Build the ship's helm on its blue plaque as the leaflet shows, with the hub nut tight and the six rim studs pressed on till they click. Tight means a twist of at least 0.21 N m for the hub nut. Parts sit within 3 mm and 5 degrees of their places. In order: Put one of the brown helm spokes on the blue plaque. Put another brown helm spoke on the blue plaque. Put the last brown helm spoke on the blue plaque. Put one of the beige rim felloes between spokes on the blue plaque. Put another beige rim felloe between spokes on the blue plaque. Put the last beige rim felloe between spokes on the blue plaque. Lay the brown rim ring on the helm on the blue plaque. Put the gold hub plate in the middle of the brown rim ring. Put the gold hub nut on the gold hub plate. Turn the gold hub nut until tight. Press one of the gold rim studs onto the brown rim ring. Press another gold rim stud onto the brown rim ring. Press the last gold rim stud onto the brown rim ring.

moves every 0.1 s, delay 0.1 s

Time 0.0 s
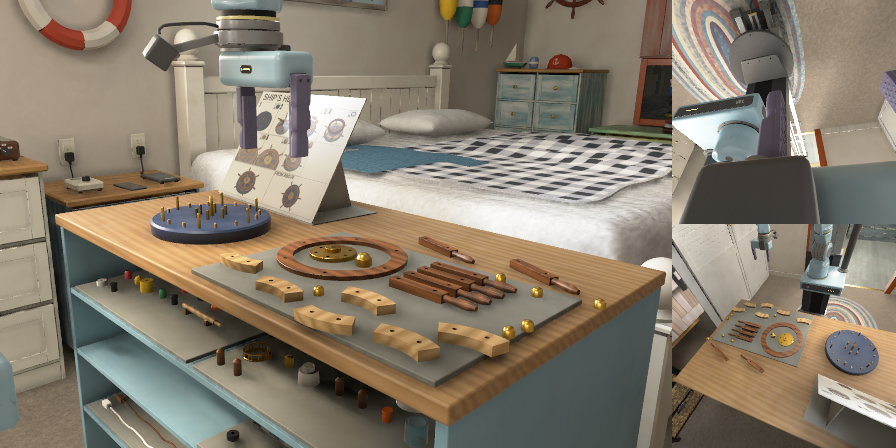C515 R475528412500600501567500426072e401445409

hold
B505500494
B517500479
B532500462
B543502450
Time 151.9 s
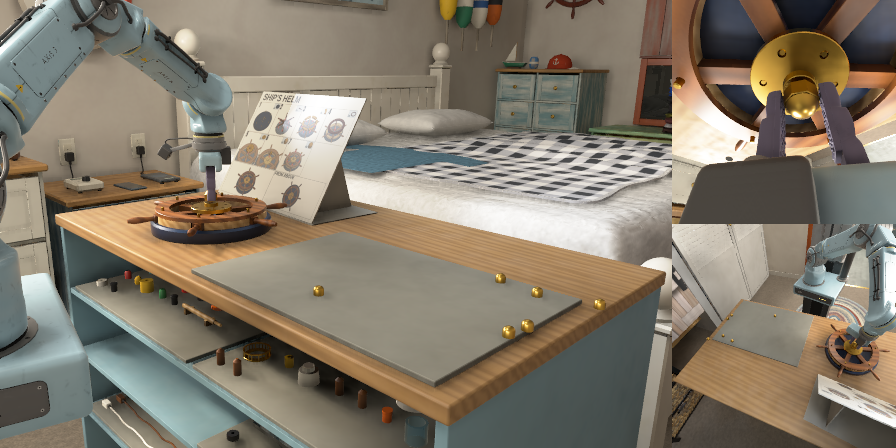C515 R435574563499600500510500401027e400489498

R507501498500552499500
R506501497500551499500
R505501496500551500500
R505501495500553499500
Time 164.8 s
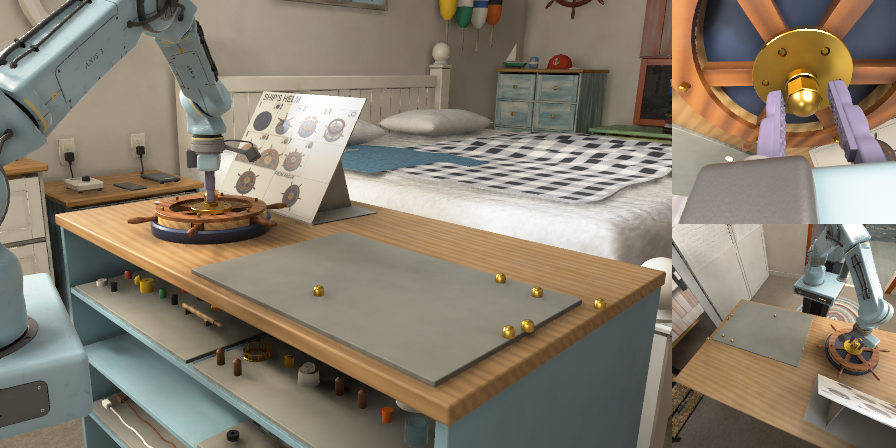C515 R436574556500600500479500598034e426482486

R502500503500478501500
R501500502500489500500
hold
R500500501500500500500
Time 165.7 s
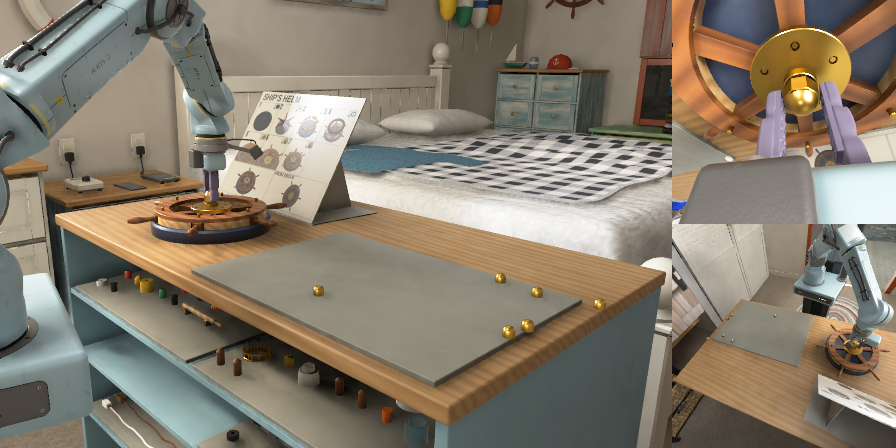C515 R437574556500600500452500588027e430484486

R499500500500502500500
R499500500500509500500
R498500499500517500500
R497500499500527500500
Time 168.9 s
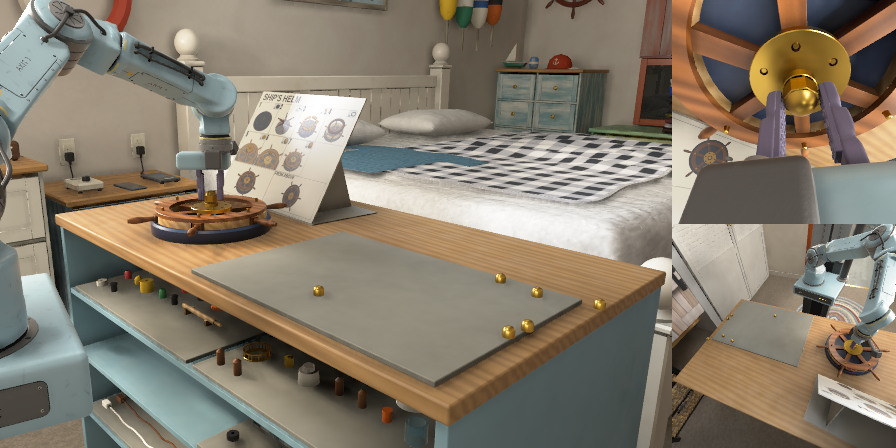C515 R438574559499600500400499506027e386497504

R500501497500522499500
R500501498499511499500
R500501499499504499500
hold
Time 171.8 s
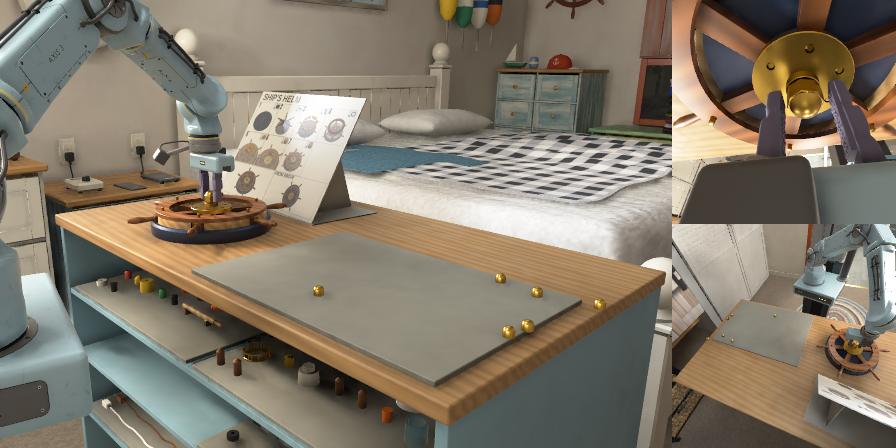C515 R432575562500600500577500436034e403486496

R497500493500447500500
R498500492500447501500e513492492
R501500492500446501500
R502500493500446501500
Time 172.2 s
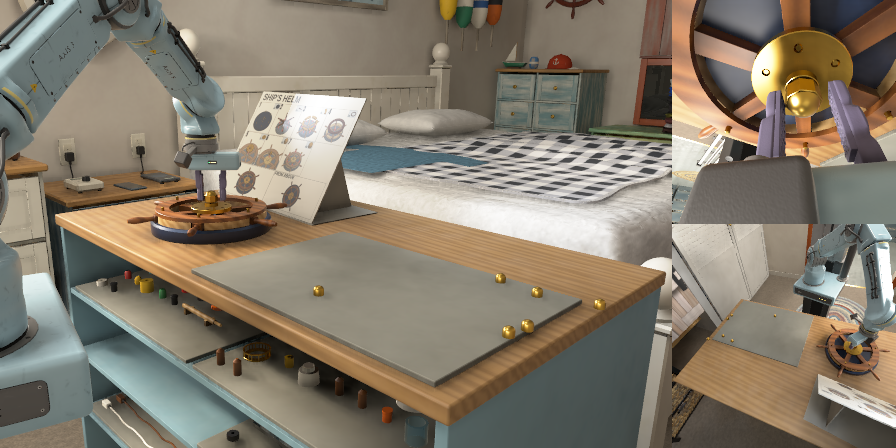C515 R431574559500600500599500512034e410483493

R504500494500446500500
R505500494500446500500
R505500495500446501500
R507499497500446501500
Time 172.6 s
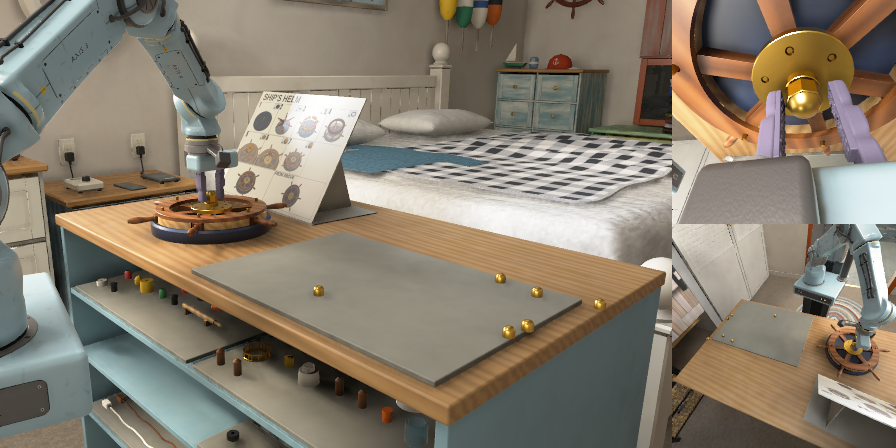C515 R433574556500600500558500582034e418481489

R507500498500447501500
R507500499500450500500
R507500500500457500500
R504500502500467501500
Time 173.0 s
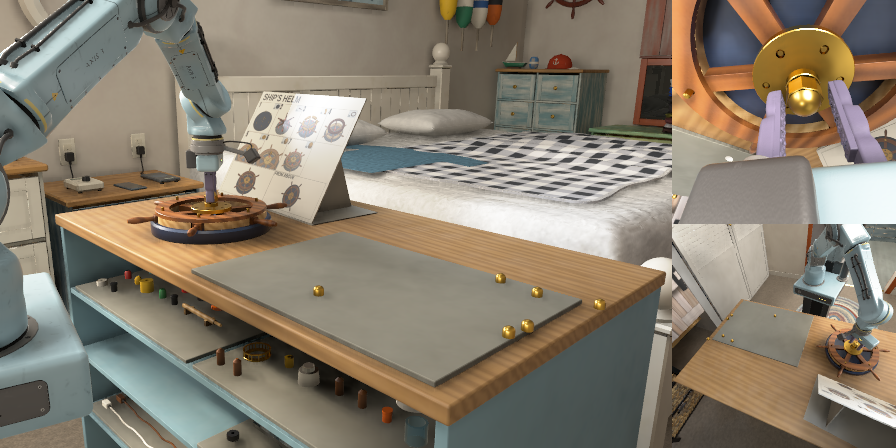C515 R436574555500600500485500599034e427482486

R502501503500476501500
R501500503500488500500
R500500501500496500500
hold
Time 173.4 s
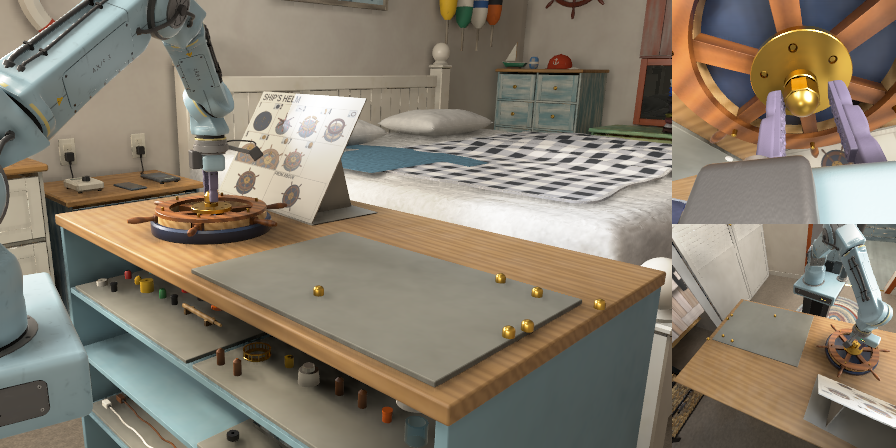C515 R437574556500600500457500590034e430484486

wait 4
R499500500
hold
hold
hold
R499500501500500500466
hold
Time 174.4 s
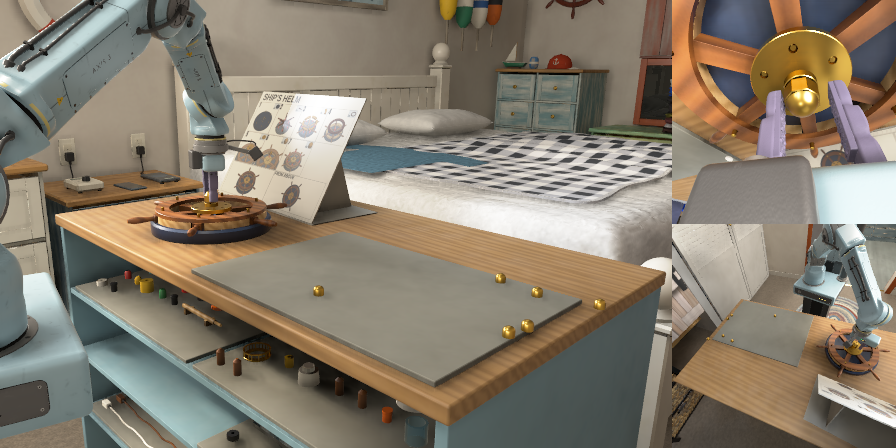C515 R437574556500600500457500590034e430484486

hold
hold
hold
hold
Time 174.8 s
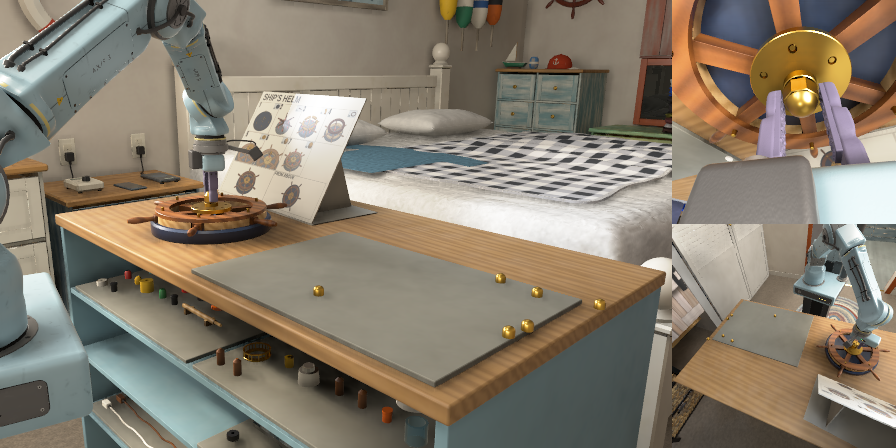C515 R436574556500600500457500590027e430484486

R499500500500505500500
R498500500500513500500
R497500500500524500500
R495500500500534500500
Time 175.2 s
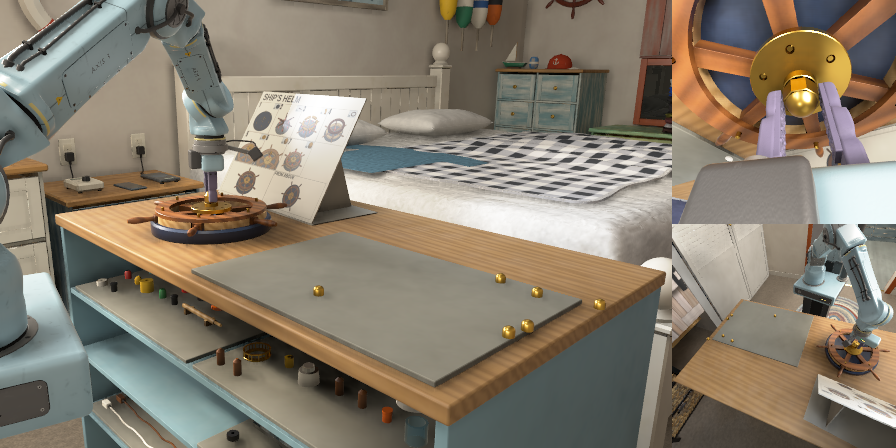C515 R436574556500600500465500594027e429484486

R494500500500543499500e482495504
R494500501500550499500e478495505
R493501502500553499500
R494501504500555499500
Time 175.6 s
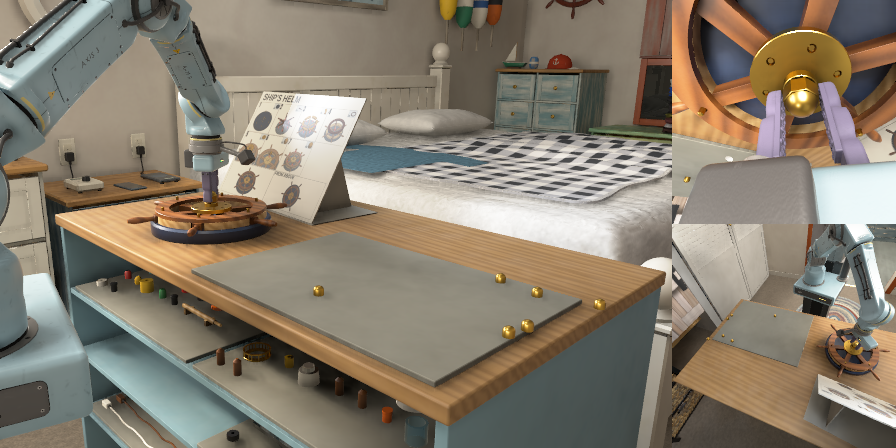C515 R434574556500600500526500597027e423482488

R495501505500555500500
R496501506500554500500
R497501507500554499500
R498501507500555499500
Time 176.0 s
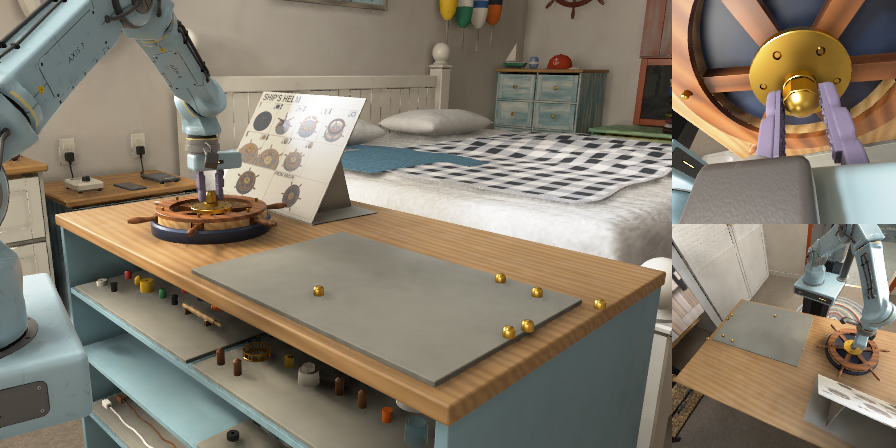C515 R432574558499600500588501547027e415482491

R499501507500555499500
R501501507500555499500
R502501507500555499500
R503501506500555499500
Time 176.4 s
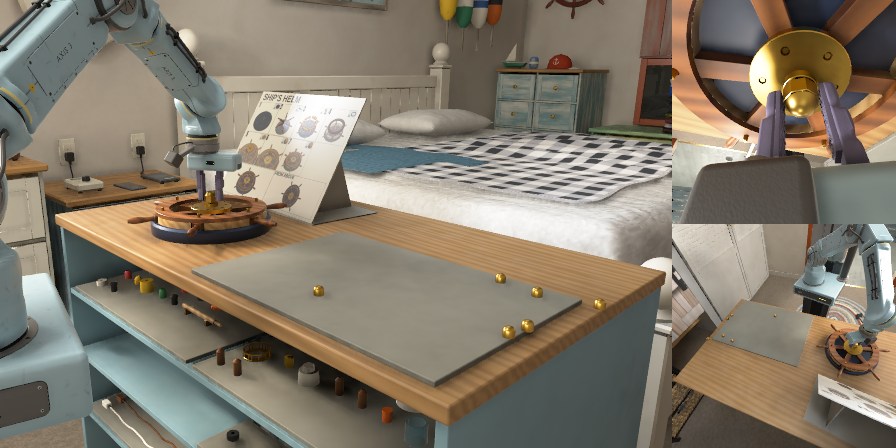C515 R432574560499600500594501467027e407484494

R504501505500554499500e482509509
R505501504500555499500e481510509
R506501503500554499500
R506501502500555499500
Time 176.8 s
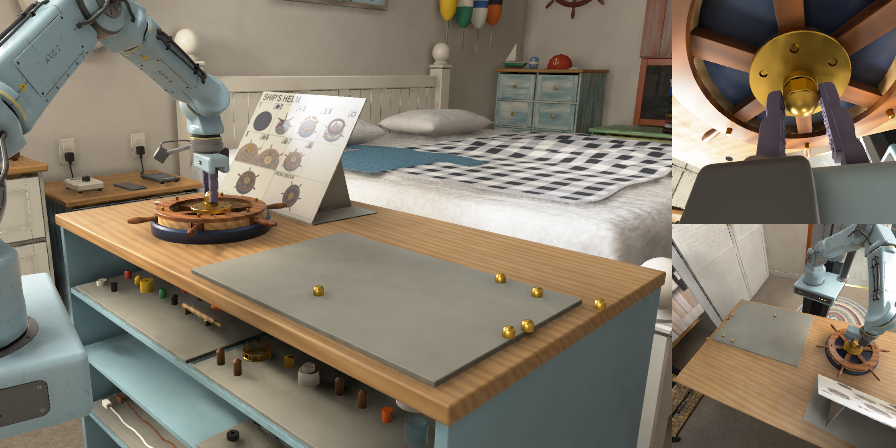C515 R433575562499600500539500408027e400488498

R506501500500555499500
R506501499500555499500
R506501497500554499500
R505501496500555499500
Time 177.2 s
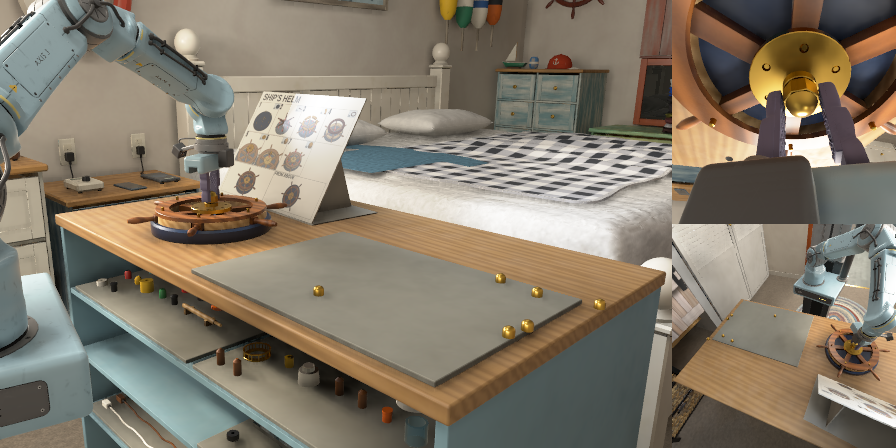C515 R436575563500600500459500409027e395492501

R504501495500554499500
R503501495500555499500
R502501494500552499500
R500500495501547499500e482510504
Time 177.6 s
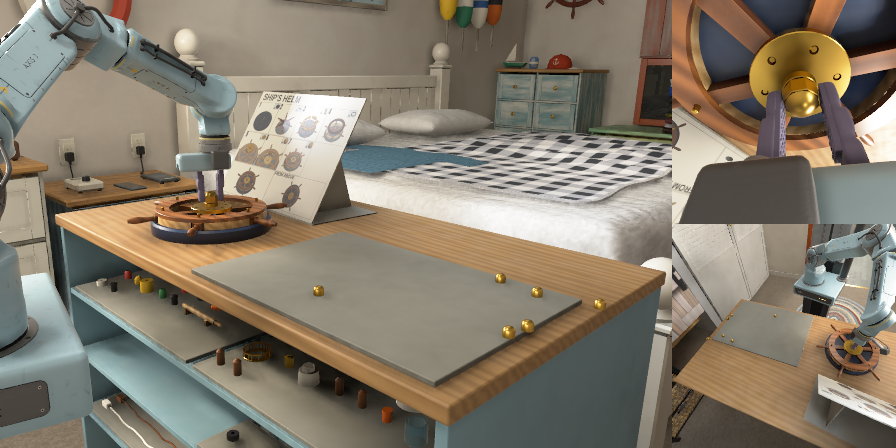C515 R438575561499600500405499468027e389496503

R499500496501538499500e483510504
R499500497500529499500
R499500498500518499500
R499500499500507499500
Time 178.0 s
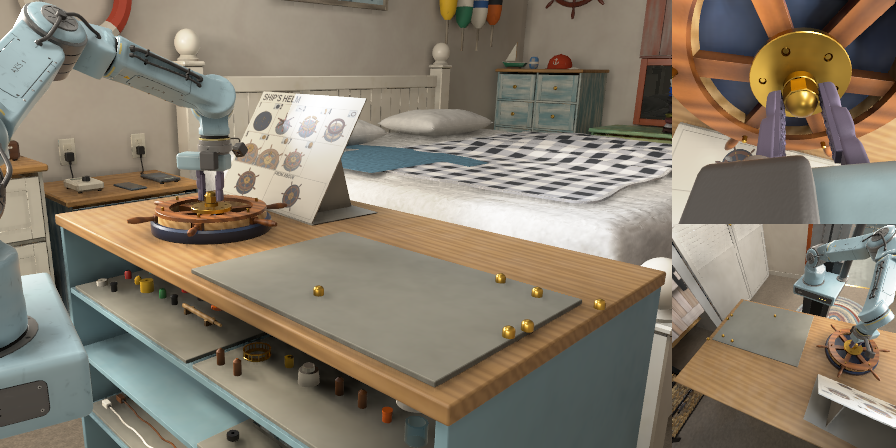C515 R438575559499600500404499527027e383500505

hold
hold
R499500500500499500514
R499500500500499500507
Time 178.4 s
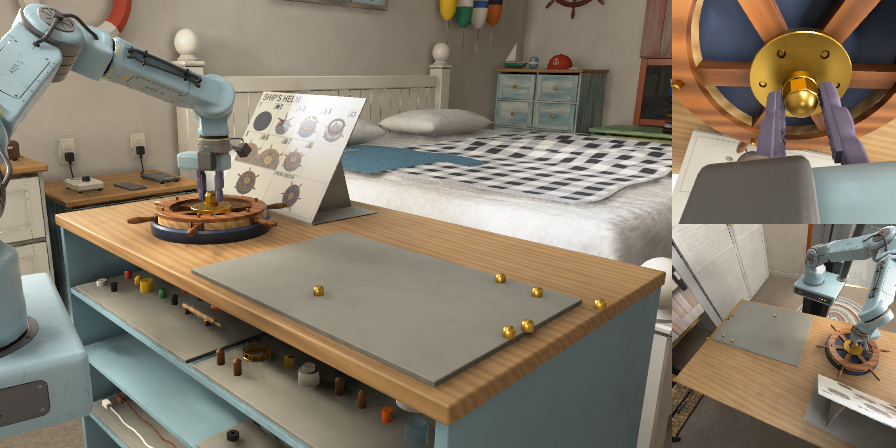C515 R438575558500600500406499533027e382500505

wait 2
R500500500
R501500500
R501500500500495500500
R501500501500487500500
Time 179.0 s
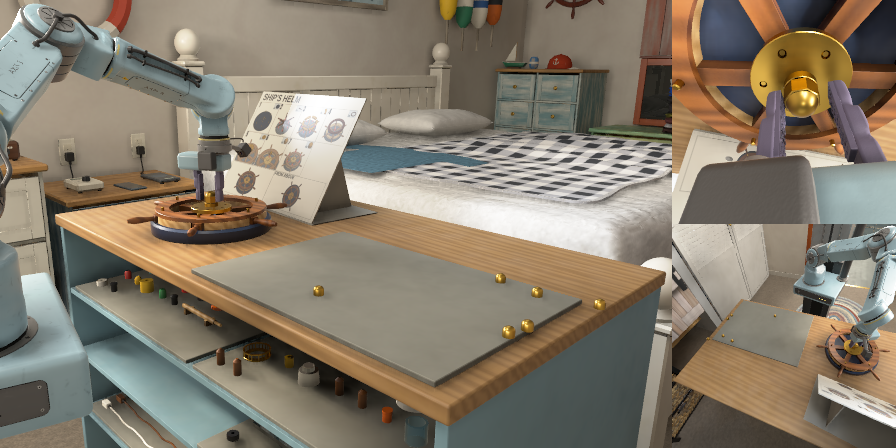C515 R438575558500600500406500533034e382500505

R501500503500476500500
R501500505499466500500
R500500506499457500500
R499500507500450501500
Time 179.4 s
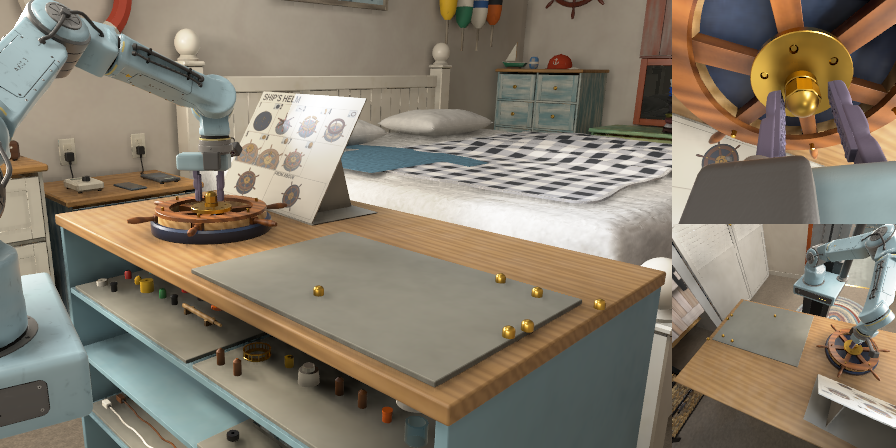C515 R438575559500600500400500507034e386498504

R498500506500447501500
R496500506500446500500
R494500505500445500500
R494500503499447501500
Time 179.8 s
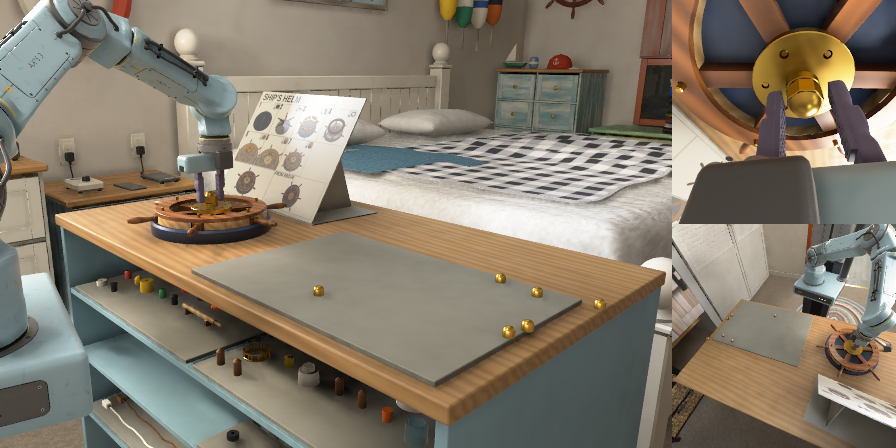C515 R438575562500600500430500428034e393494502

R494500502499447501500
R492500501500446500500e509493495
R492499500500445500500e508492494
R493500498500446501500
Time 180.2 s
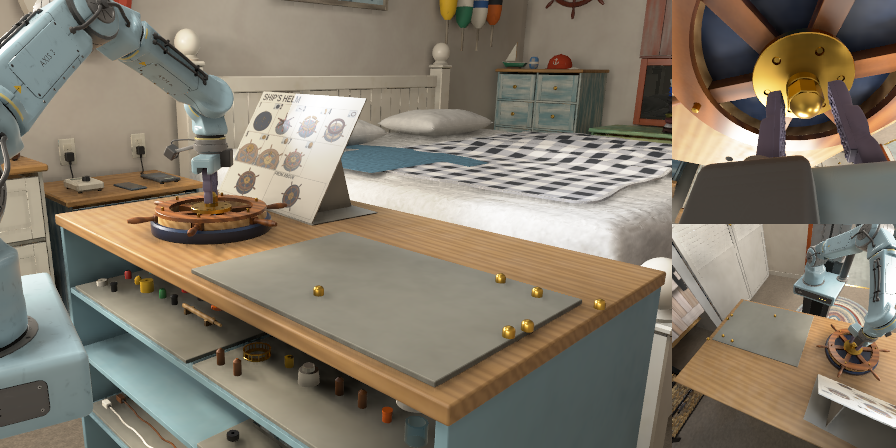C515 R435575564500600500504500400034e398490499

R494500496500447501500
R494500495500445500500
R495500494499445500500
R497500493500446500500
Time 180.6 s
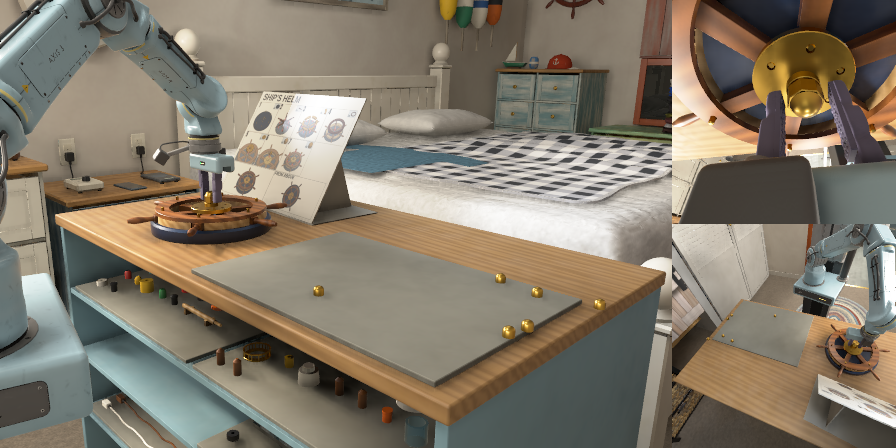C515 R432575562500600500577500436034e404486496

R499500493500446501500
R500499492500446501500
R501500493500446500500
R502500493500446500500
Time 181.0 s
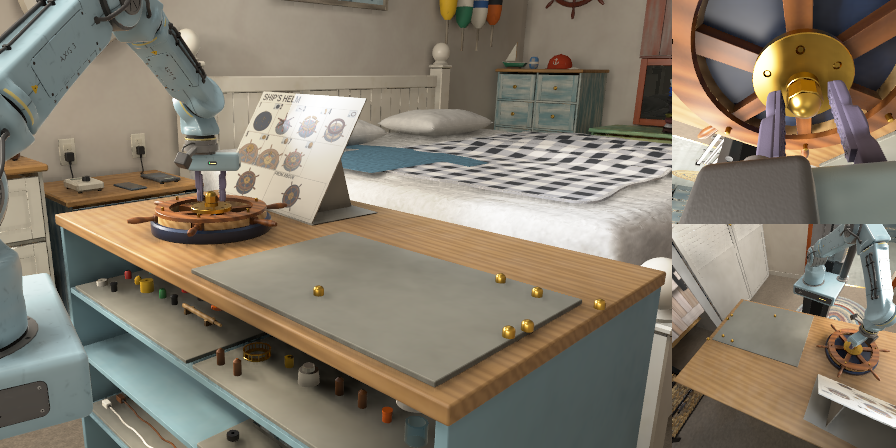C515 R431575560500600500600500503034e412483492

R504500494500446501500e516497493
R506500495500447501500e517498493
R506500496500445500500
R507500497500445500500
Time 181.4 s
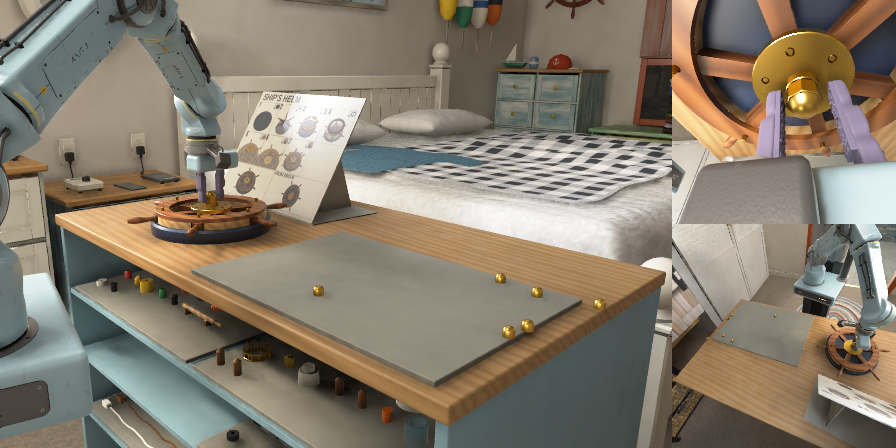C515 R432575556500600500558500581034e419481489

R507500498500449501500
R507500500500455501500
R505500502500462500500
R503500503500471500500
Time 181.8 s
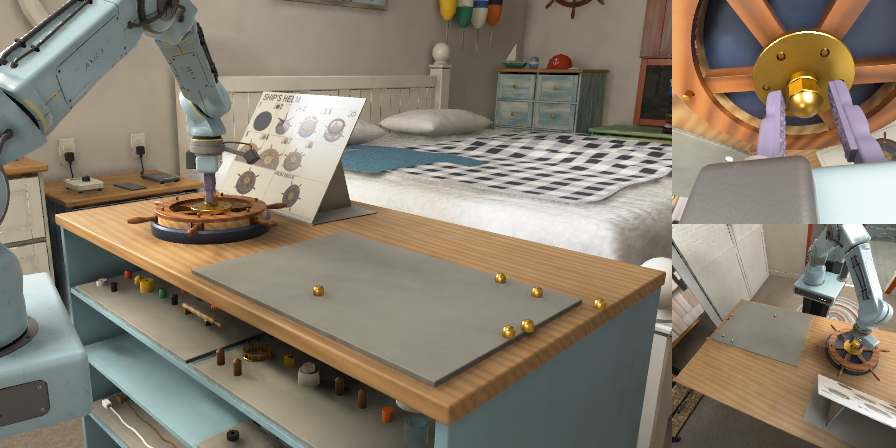C515 R436575555500600500485500599034e427483486

R502500502500482500500
R501500502
hold
hold
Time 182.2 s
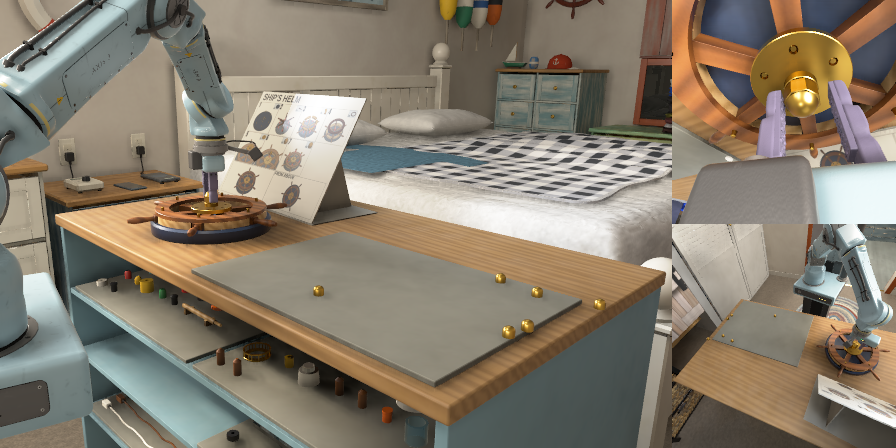C515 R436575556500600500456500590034e430484486

R500500501500500500466
hold
hold
hold
hold
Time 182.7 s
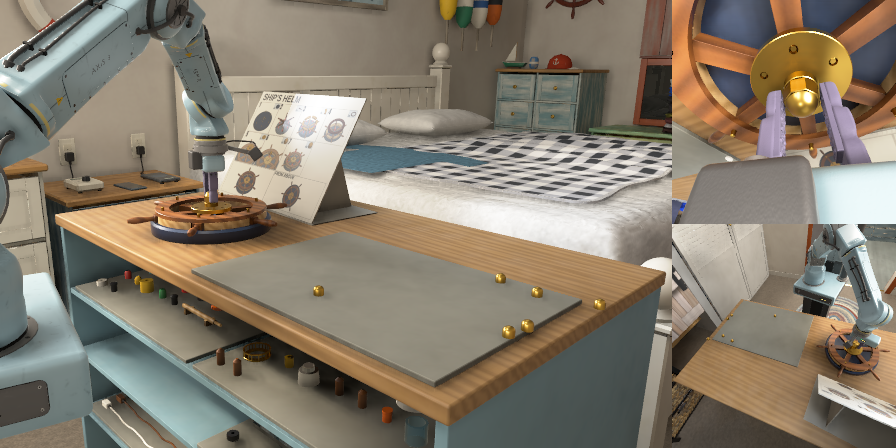C515 R437575556500600500456501590027e430484486

hold
R499500500501505500500
R498500500501513500500
R497500500500523500500
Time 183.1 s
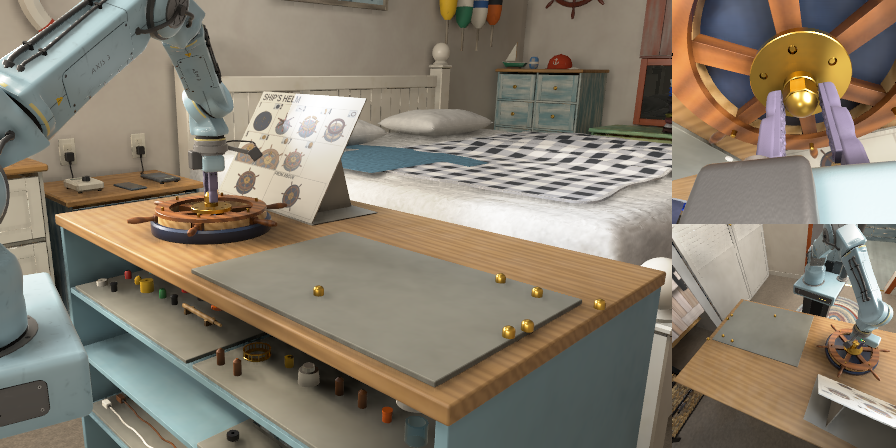C515 R436575556500600500458500591027e430484486

R496500500500533500500
R495500500500542500500
R494500501500549500500
R494501502500552500500
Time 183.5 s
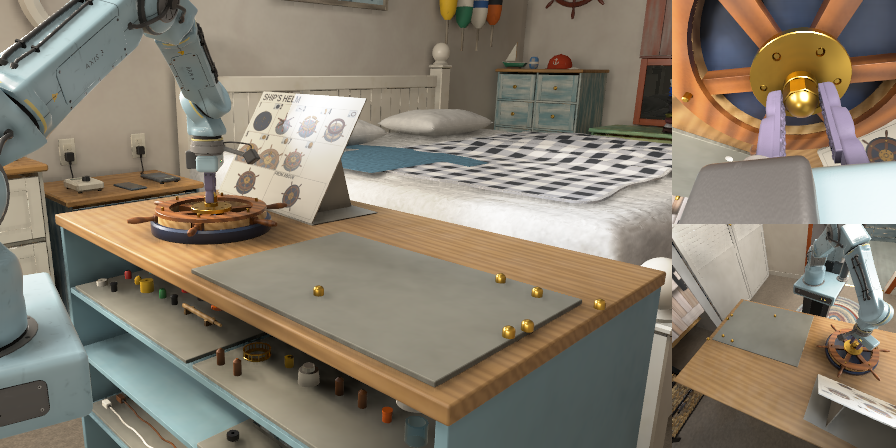C515 R435575556500600500504500600027e426483487

R494501503500553499500
R495501505500553499500
R496501505500552499500e477502508
R497501506500553499500
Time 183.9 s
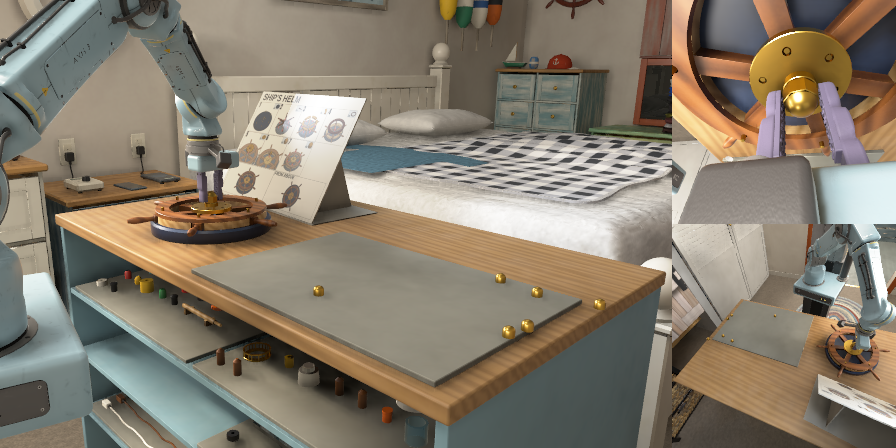C515 R432575557500600500574500568027e418482490

R498501507500553499500
R499501507500553499500
R500501507500553499500
R502501507500554499500
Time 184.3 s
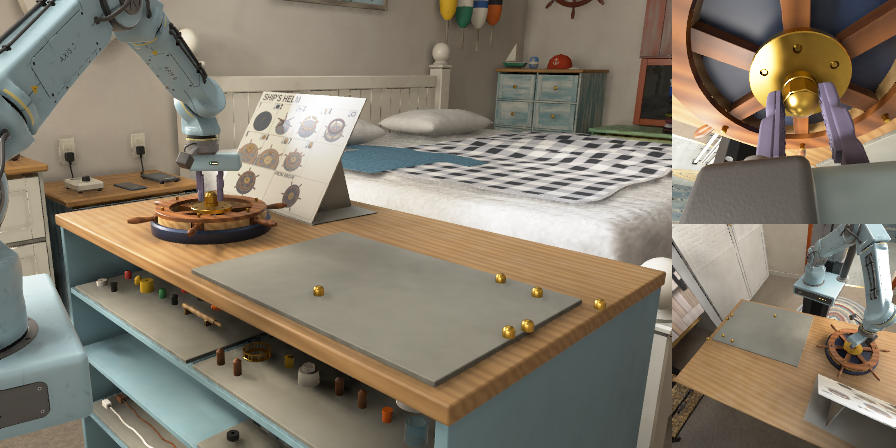C515 R431575559500600500600500495027e410484493

R503501506500553499500
R504501505500552499500
R505501505500552499500
R505501504500553499500
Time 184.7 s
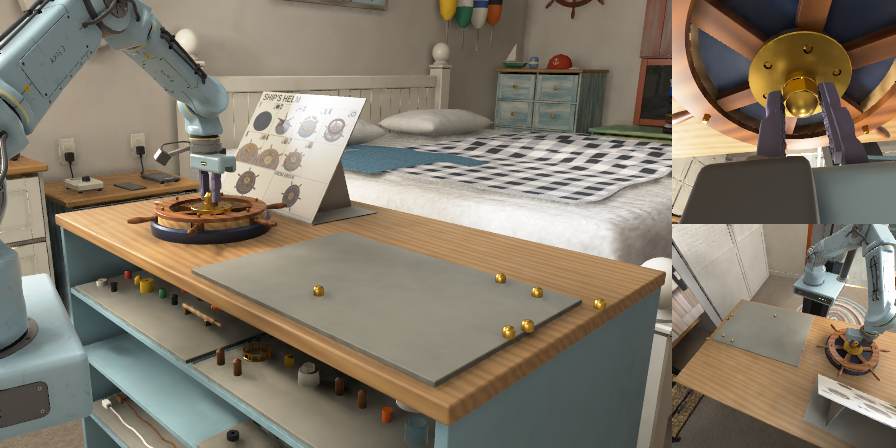C515 R433575562499600500565500424027e403487496

R506501502500553499500
R506501501500552499500e483510508
R506501500500553499500
R506501498500553499500
